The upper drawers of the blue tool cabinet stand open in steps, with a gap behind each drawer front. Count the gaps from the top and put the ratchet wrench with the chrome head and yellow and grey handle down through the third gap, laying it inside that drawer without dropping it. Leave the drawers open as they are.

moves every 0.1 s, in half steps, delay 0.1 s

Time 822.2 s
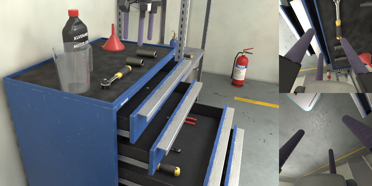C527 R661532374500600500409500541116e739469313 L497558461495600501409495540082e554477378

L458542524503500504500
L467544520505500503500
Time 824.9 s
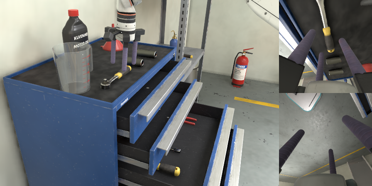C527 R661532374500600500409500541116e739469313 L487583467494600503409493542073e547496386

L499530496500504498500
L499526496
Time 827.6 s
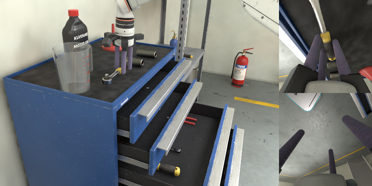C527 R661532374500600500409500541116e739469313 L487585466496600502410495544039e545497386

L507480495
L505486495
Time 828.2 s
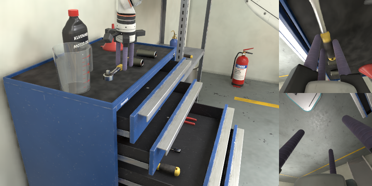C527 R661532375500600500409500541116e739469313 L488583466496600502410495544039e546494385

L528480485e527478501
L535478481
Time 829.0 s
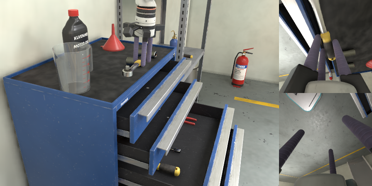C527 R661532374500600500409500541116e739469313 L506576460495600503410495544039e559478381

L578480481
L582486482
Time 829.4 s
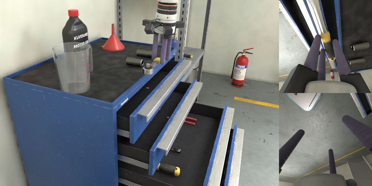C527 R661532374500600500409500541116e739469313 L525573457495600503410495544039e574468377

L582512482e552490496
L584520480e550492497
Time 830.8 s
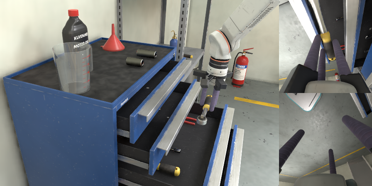C527 R661532375500600500409500541116e739469313 L569620451495600502411495545039e597483388

L511564496e503548528
L507558497e501548526
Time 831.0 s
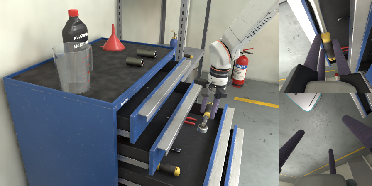C527 R661532375500600500409500541116e739469313 L570628451495600501411495545039e597488391

L506550499e500544522
L504546499e501542518
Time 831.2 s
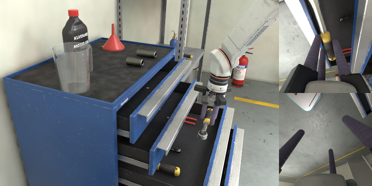C527 R661532375500600500409500541116e739469314 L571634451495600502411495545039e597492393

L504538499500502500500e501538516
L501532496e501534514
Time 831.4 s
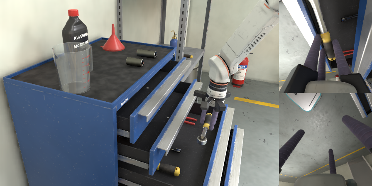C527 R661532375500600500409500541116e739469313 L571639451496600502411495546039e596496395

L499526494e500526510
L497518496e500522508
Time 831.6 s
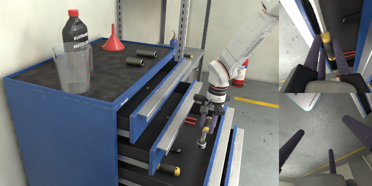C527 R661532375500600500409500541116e739469313 L571643451496600502411495546039e596499396

L498508498e501516506
Le505510503
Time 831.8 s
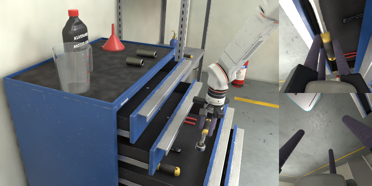C527 R661532375500600500409500541116e739469313 L571644451496600502411495546039e596500397

L501496496
L501496496500500502500
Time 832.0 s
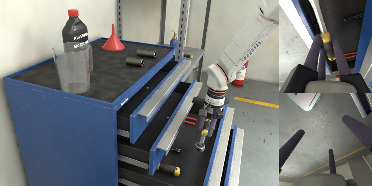C527 R661532375500600500409500541116e739469314 L571644451496600502411495546039e596500397

hold
hold
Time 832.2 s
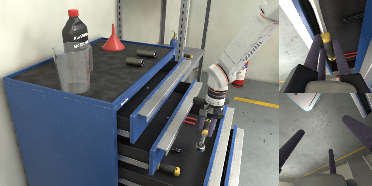C527 R661532375500600500409500541116e739469313 L571644451495600502411495546039e596500397

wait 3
L499494496
hold
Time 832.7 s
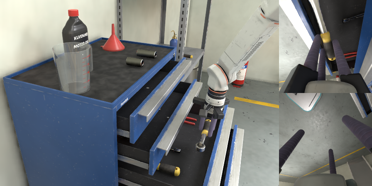C527 R661532375500600500409500541116e739469314 L571644451495600502411495546039e596500397

L500496498
hold
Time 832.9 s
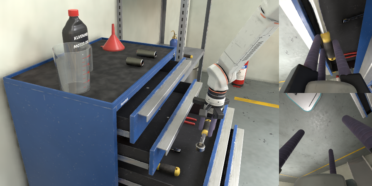C527 R661532375500600500409500541116e739469314 L571644451495600502411495546039e596500397

hold
L501500496
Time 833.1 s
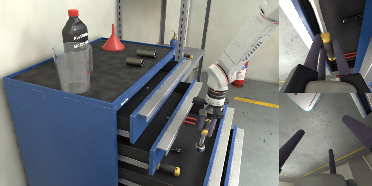C527 R661532375500600500409500541116e739469314 L571644451495600502411495546039e596500397

L501504496
L499510496
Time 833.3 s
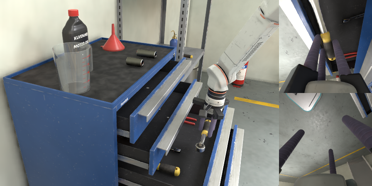C527 R661532375500600500409500541116e739469314 L571645451495600502411495546039e596500397

L500514498
L500520498
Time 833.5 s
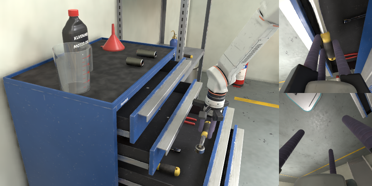C527 R661532375500600500409500541116e739469314 L570648451495600502411495546039e595502398

L500524498
L497530496
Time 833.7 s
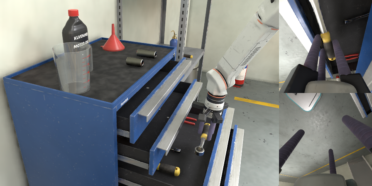C527 R661532375500600500409500541116e739469314 L570650451495600502411495546039e595504398

L498532498
L496534499
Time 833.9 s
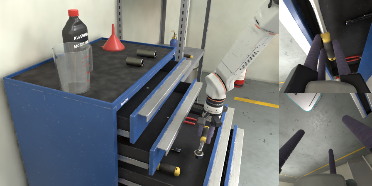C527 R661532375500600500409500541116e739469313 L570655451495600502411495546039e594509400

L494532501
L494532501
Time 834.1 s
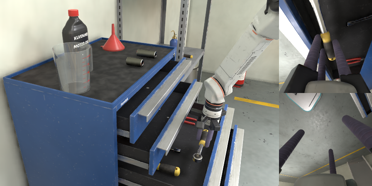C527 R661532375500600500409500541116e739469313 L570658451495600502411495546039e594510400

L496532499
L498530498
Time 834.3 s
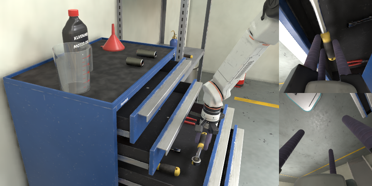C527 R661532375500600500409500541116e739469313 L569662452495600502411495546039e593514401

L499528496
L499528496
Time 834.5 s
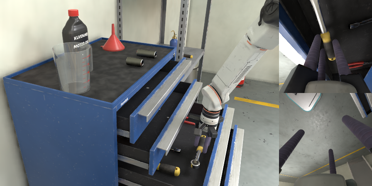C527 R661532375500600500409500541116e739469313 L569666452495600502411495546039e592518402

L500526498
L500524498
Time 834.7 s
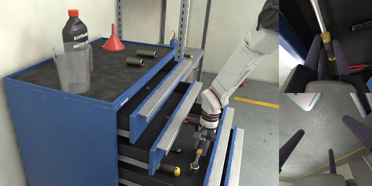C527 R661532375500600500409500541116e739469313 L568671452495600502411495546039e592523402

L500520498
L500512498
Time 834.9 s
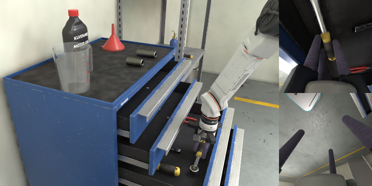C527 R661532375500600500409500541116e739469313 L568673452495600502411495546039e591524402

L499506496
L501504496
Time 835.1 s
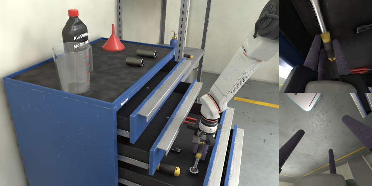C527 R661532375500600500409500541116e739469313 L568675452495600502411495546039e591526403

hold
L502500498
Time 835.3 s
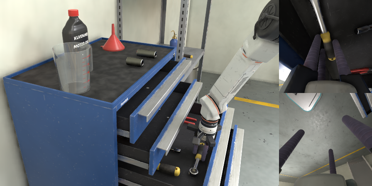C527 R661532375500600500409500541116e739469313 L568676452495600502411495546039e591527403

L502500498
hold
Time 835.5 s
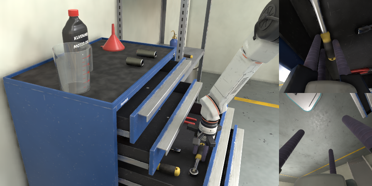C527 R661532375500600500409500541116e739469313 L569676452495600502411495546039e591527403

hold
hold
L500498498
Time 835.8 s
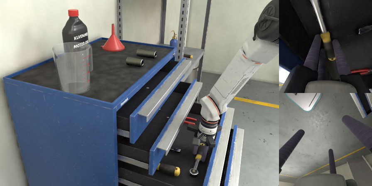C527 R661532375500600500409500541116e739469313 L569676452495600502411495546039e591528403

L500500498
hold
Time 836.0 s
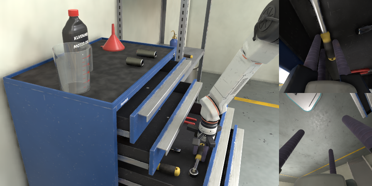C527 R661532375500600500409500541116e739469313 L568677452495600502411495546039e591528403

hold
L501498496500500500509
Le506506499
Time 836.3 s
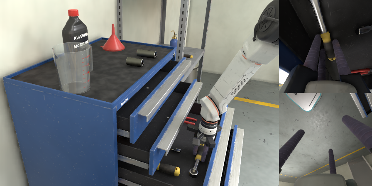C527 R661532375500600500409500541116e739469314 L568677452495600502411495546039e591528403

L500498498500500500514
L500498498500500500507
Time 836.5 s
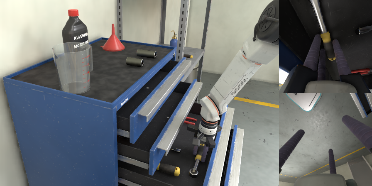C527 R661532375500600500409500541116e739469314 L569677452495600502411495546045e592529403

hold
L502498498502500500503
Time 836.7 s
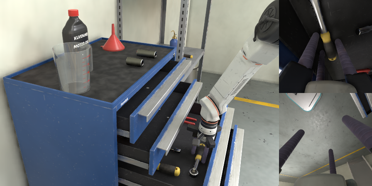C527 R661532375500600500409500541116e739469313 L568677452495600502411495546047e591529403

hold
hold
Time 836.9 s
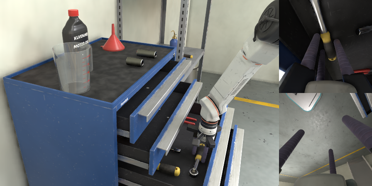C527 R661532375500600500409500541116e739469313 L569677452495600503411495546056e591528403

L500496498
hold
hold
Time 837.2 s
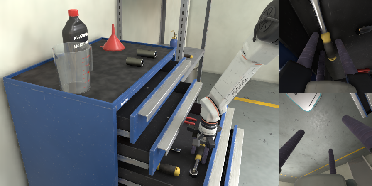C527 R661532375500600500409500541116e739469313 L568677452495600503411495546056e591528403

hold
L502490498
L502482498
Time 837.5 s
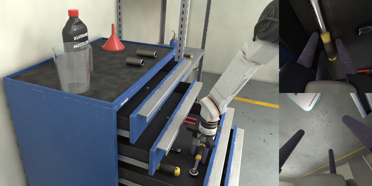C527 R661532375500600500409500541116e739469313 L568677452495600503411495546056e591528403

L502474498
L504468499
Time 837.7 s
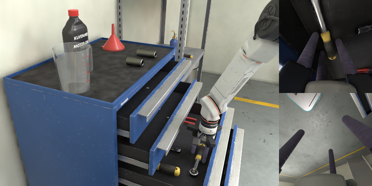C527 R661532375500600500409500541116e739469313 L569675452495600503411495546056e591527403

L504460497
L504454497
